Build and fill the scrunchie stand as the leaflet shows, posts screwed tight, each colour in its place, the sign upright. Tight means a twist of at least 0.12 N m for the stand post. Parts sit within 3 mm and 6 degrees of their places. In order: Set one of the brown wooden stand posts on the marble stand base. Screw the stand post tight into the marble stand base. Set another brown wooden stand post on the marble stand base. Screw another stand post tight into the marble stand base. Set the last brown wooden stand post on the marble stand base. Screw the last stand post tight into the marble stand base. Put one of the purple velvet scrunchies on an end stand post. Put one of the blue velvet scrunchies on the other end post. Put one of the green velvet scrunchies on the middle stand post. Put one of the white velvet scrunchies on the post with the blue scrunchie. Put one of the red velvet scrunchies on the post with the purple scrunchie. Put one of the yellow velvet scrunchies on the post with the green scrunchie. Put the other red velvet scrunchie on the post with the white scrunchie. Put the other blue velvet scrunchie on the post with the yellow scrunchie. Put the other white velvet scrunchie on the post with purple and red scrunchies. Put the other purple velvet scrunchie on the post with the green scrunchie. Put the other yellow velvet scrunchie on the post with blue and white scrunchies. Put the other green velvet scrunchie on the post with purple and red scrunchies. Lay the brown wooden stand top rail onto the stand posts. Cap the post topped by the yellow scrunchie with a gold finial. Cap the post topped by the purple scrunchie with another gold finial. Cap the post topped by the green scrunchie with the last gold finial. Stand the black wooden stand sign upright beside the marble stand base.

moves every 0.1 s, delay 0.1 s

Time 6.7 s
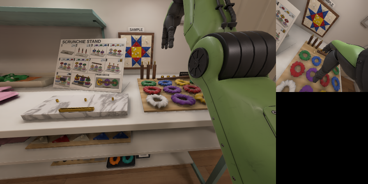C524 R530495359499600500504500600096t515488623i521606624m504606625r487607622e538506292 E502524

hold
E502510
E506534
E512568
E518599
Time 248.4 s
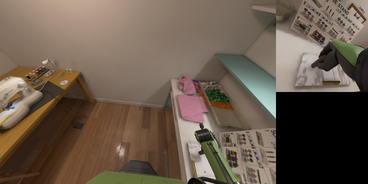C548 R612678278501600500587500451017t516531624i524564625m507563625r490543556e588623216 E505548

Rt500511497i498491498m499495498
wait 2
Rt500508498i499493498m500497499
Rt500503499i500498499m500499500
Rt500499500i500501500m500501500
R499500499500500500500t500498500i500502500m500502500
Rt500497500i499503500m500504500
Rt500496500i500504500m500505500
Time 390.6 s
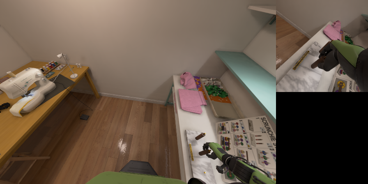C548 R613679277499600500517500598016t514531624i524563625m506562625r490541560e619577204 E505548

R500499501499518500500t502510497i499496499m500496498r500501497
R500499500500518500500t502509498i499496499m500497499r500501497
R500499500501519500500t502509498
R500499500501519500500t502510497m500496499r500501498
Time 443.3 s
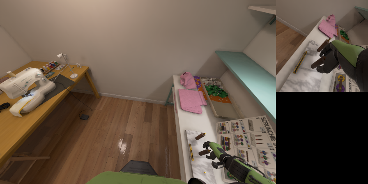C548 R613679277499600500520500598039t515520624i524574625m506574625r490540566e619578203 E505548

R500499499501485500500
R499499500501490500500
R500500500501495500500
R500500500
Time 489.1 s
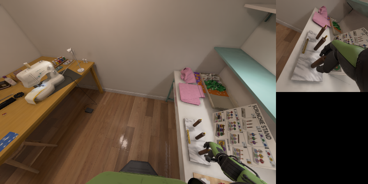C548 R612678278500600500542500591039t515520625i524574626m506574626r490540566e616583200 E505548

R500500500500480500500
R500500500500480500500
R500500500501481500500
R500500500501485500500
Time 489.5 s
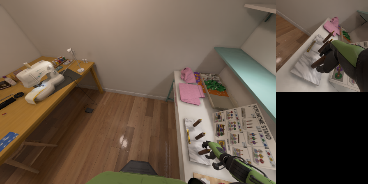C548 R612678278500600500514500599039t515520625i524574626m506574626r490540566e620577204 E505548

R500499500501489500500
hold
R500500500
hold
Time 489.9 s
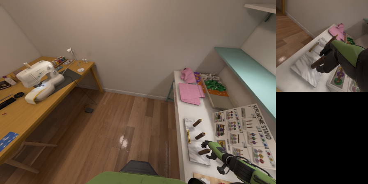C548 R612678278500600501504499600039t515520625i524574626m506574626r490540566e621576205 E505548

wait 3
Rt500509500i500491500m500491500
R500499500499500501500t500506499i500497499m500497499
R500499500499503501500t501520495i499490498m500490497r500500498
R500500500499507500500t500505500i500494500m500495500r500500501
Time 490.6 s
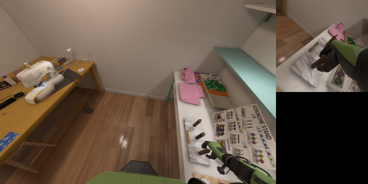C548 R612678278499600501505499600028t515526624i524569625m506569625r490540566e621575206 E505548

R499500500499512500500t500501501i500497501m500497501r500500501
R499499501499516500500t500494502i500503501m500498502
R499500501499519500500t501511497i499495498m500496498r500500499
R499500501500519499500t503528489i498485495m500486494r500500497
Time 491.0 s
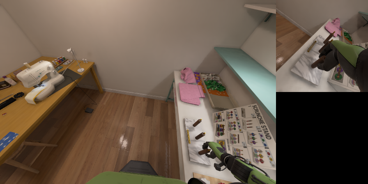C548 R612678278499600499524501597022t515528625i523566626m506564626r490540566e619578203 E505548

R499500500500519499500t503534486i498481494m499484493
R499499500500518500500t503528489i498486496m499486494r500500497
R500499500501518500500t503525490i498488496m499488495r500500497
R500499500501519500500t504521493i498490497m500491496
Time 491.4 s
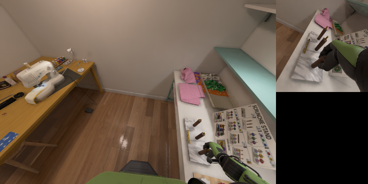C548 R612678278499600500550500587015t514532624i524562625m505562625r490540563e615585199 E505548

R500499500500519499500t503516495i499492498m500493498r500500497
R500499500500519499500t503512496i499494498m500495498r500500497
R500499500500518500500t502509498i499495499m500497499
R500499500500518500500t501506498i499497499m501498499r500501497
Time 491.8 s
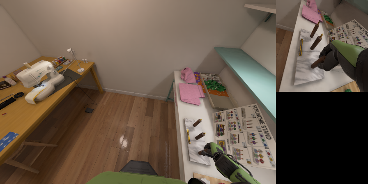C548 R612678278500600501572499569016t515531624i524563625m506562625r490540559e609594197 E505548

R500499500500518500500t501505499m501499499
R500500500500519500500t501505499i499498499
R499499500500519500500i499497499m500498499r500501500
R499499500500519500500t502508498i499496499m500497499
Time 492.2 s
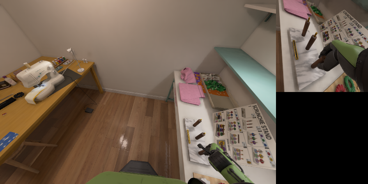C548 R612678278500600501588500547018t515530624i524564625m507563625r490541557e603603197 E505548

R500500500500518500500t502509497i499495498m499496498r500501500
R500500500500518500500t502509497r500501499
R500500500499519500500t502510497i499494498m500495498
R500500499499519500500t502515496i499492498m500494498
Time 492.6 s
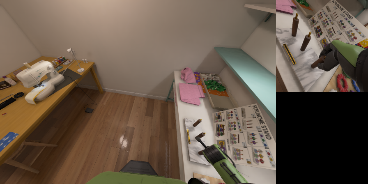C548 R612678278499600501598501522017t515531624i523564625m506562624r490543556e598611201 E505548

R500500499500518500500t503520493i499489497m500491497
R500500500500518500500t503521493i498488497
R500500500500519500500t502519494i498489497m500492498
R500500500500519500500t502517495i498491497m500494498
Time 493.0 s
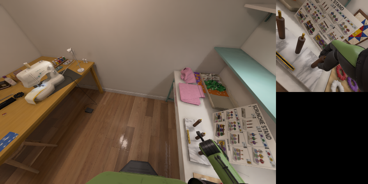C548 R612678278499600501600501494016t515531624i524563625m506561624r490543556e594617206 E505548

R501500500499519499500t502515495i499492497m500495498
R500501500499519499500t502512497i499493498m500497499
R500501500500518499500t502510497i499495498m500498499
R500501500500517499500i499495499
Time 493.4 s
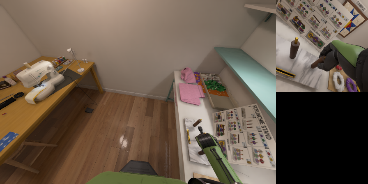C548 R613678278500600501594500467017t515530624i524563625m506561625r490543556e590621212 E505548

R501501500499514499500t502509498i499495499
R500500500499510499500t502510498
R500500499500506499500t502512497i499494498m500497499
R501501499t502511497
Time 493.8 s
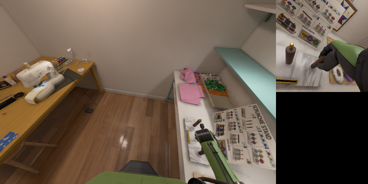C548 R613678278501600500587499450017t515531624i524563625m506562625r490543556e588623216 E505548

Rt502510497
Rt502509498i499495499m500498500
Rt502507498i499496499
Rt501502500i500499500m500499500
Rt500499500i500501500m500501500
Rt500498500i500502500m500502500
Rt500497500i500504500m500504500
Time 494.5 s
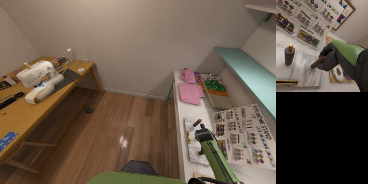C548 R613678278502600500586499449020t515528625i524564625m507563625r490543556e588623216 E505548

R500500500t500496500i500505500m500505500
Rt500491500i500508500m500510500r500498504
Rt500493500i500507500r500497506
Rt500496500r500498508
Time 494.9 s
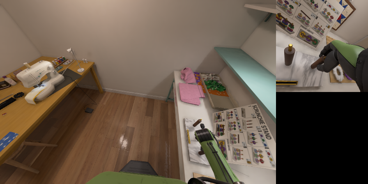C548 R613678278502600500586499449036t515521625i524571625m507572625r490541559e588623216 E505548

hold
R500500500500499500500r500500504
R500500500500496500500
R500500500500492501500
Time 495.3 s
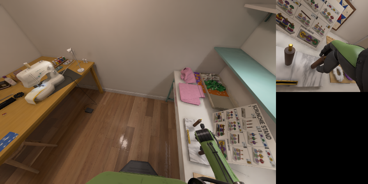C548 R613678278501600500587499451039t515520625i524573625m507574625r490540565e589623216 E505548

R500500500500487501500
R500499500500482501500
R500500500501480501500
R500500501501480501500
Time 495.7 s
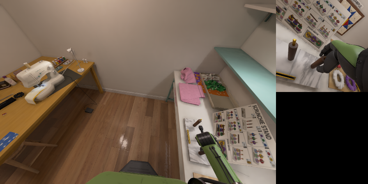C548 R613678278500600501596501473039t515520625i524573625m507574625r490540566e591620210 E505548

R499500500500480500500
R499500500500480500500
R499500500500480500500
R500500500500480500500
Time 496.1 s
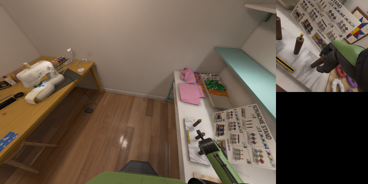C548 R613678278499600500600501503039t515520625i524573625m507574625r490540566e595614204 E505548

R500500500501480500500
R499500500501480500500
R499500500500480499500
R500500500500481499500
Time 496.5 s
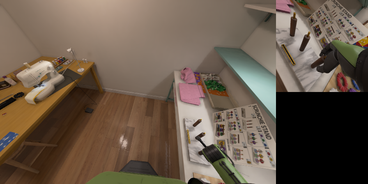C548 R612678278500600500595500532039t515520625i524573625m507574625r490540566e600607199 E505548

R500500500501481500500
R499500500501480500500
R499500500500480500500
R500500500500480500500
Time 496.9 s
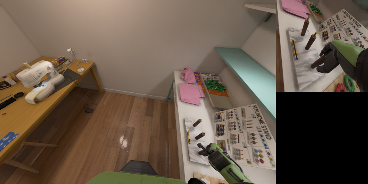C548 R612678278500600501581500558039t515520625i524573625m507574625r490540566e606598197 E505548

R500500501500480500500
R500500501500480500500
R500500500500480500500
R500500500500480500500
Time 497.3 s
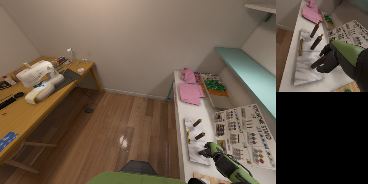C548 R612678278500600501561500580039t515520625i524573625m507574625r490540566e613589198 E505548

R500500500500481501500
R499500500500481501500
R499500500499480500500
R500500500500480500500
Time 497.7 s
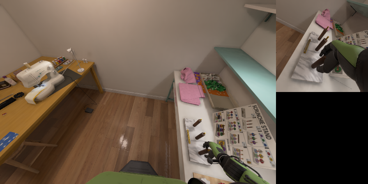C548 R612678278499600500535500594039t515520625i524573625m507574625r490540566e617581201 E505548

R500500500500480500500
R500500500501481500500
R500500500501485500500
R500500500501490500500
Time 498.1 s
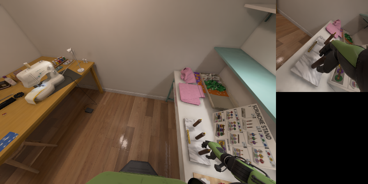C548 R612678278499600501509499600039t515520625i524573625m507574625r490540566e620577204 E505548

R500499500500495500500
R500500500500498500500
hold
hold
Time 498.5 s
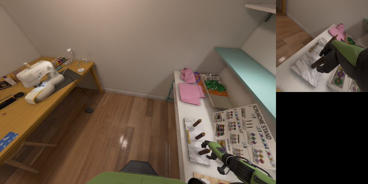C548 R612678278499600502504498600039t515520625i524573625m507574625r490540566e620576205 E505548

Rt500505500i500496500m500496500
Rt500511500i500489500m500489500
R499499501499504500500t501512498i499495499m500495499r500500499
R500499501499508500500t500502500i499498500m500498500r500500501
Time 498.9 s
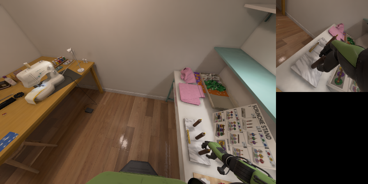C548 R612678278499600501506499600022t515528624i524566625m507566625r490540566e620576205 E505548

R500500500499512500500t500502500i499498500m500499500
R499500500499516500500t501518495i499489498m499490497r500500499
R499500500499518500500t504534486i498481494m499482493r500500497
R499500500500519500500t505537482i498481493m499482492
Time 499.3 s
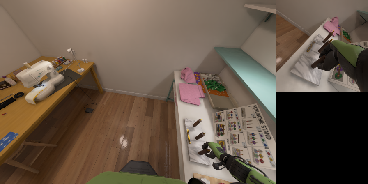C548 R612678278499600500528500596016t514532624i523563625m506563624r490540565e618579203 E505548

R500499500500519500500t504528488i498486495m500488495r500500497
R500499500500519500500t504524491i498488496m500489496r500500497
R500499500500518500500t503520493i498489497m499490497
R500499500500518500500t503517494i498491497m499492497r500500497
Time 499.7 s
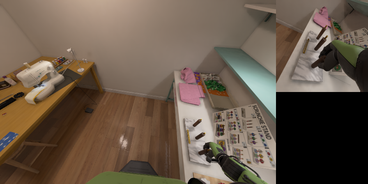C548 R612678278499600500553500585016t515532624i524563625m507563625r490540561e615586199 E505548

R500500500500519499500t503513496i498493498m499494498r500501497
R500500500500519499500t502509497i499495498m500496498
R500500500500518500500t502507498i499496499m500498499r500501497
R500500500500518500500t501507498i499495499r500501498
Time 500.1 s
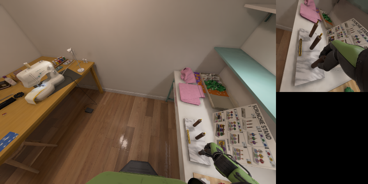C548 R612678278500600501574500567017t515531624i524563625m506563624r490541558e609594197 E505548

R500499500500519500500t501510497i499494498m500496499
R500500500500519500500t502515496i499492498m500494498r500501499
R500500500500518500500r500501499
R500499500500519500500i499492498
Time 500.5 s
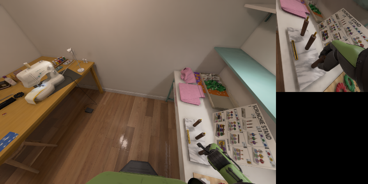C548 R612678278500600501590500545017t515531624i524563625m506562625r490542556e603603197 E505548

R500499500500519500500
R500500500500519500500t501512496m500495498
R500500500500518500500t501511497i498493498m500496499
R500499500499518500500t501510497i498494498m500497499
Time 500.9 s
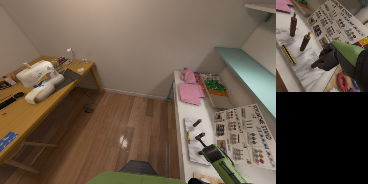C548 R612678278499600501598501518017t515531624i524563625m506562625r490543556e598611201 E505548

R500500500499519500500t502509497i499495498
R500500499500519500500t502508498m500498499
R500500499500518500500i499495499
R500500500500518500500t501513497i499494499m500496499
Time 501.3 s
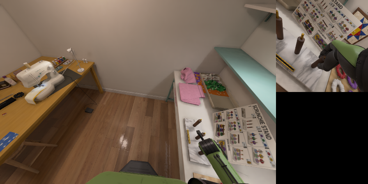C548 R612678278499600501600501491017t516530624i524563625m506562625r490543556e593617206 E505548

R500499500500519499500t501515496i498493498
R500500499499519499500t501514496
R500500499499519499500t502511497
R500500499499518499500t501509497i499495498m500498499
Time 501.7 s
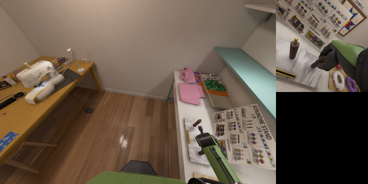C548 R613678278500600501593500464017t515531624i523563625m506562625r490543556e590621212 E505548

R500500499500514499500t501508498i499495499
R500500499500510499500t501507498i499496499m500499499
Rt501510497i499495498m500498499
Rt501511497i499494498
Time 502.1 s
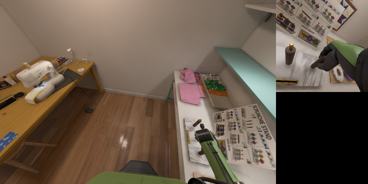C548 R613678278501600500586499450018t515530624i523563625m506562625r490543556e588623216 E505548

Rm500497499
Rt502514496i499493498m500496498
Rt501511497i499494499m500496499
Rt500504499i500498499m500499499
Rt500499500i500501500m500501500
Rt500498500i500502500m500503500
Rt500497500i500504500m500504500
Rt500496500i500505500m500505500
Rt500491500i500508500m500509501r500498504
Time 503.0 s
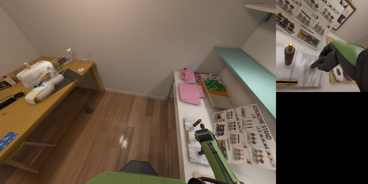C548 R613678278501600500586499450025t515526624i524567625m506566624r490543556e588623216 E505548

Rt500493500r500497506
Ri500505500r500498508
Rm500502500
Rr500500504
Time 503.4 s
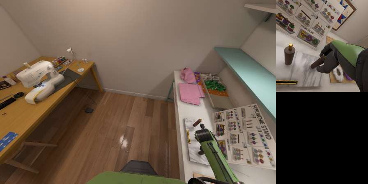C548 R613678278501600500587499450039t515520624i524573625m506573625r490540563e588623216 E505548

R500499500500497500500
R500499500500493501500r500500502
R500500500500487501500
R500500500501482501500
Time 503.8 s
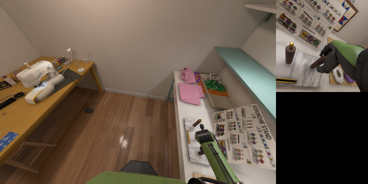C548 R613678278500600500591500459039t515519624i524574625m506574625r490540566e589622214 E505548

R500500500501480501500
R500500500500480501500
R500500500500480500500
R500500500500480500500
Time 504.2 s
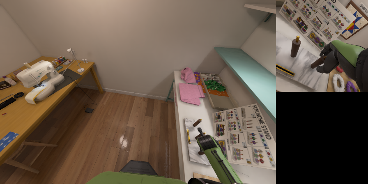C548 R613678278499600500599501488039t515519624i524574625m506574625r490540566e593617207 E505548

R499500500500480500500
R499500500500480500500
R499500500501480500500
R499500501501480500500
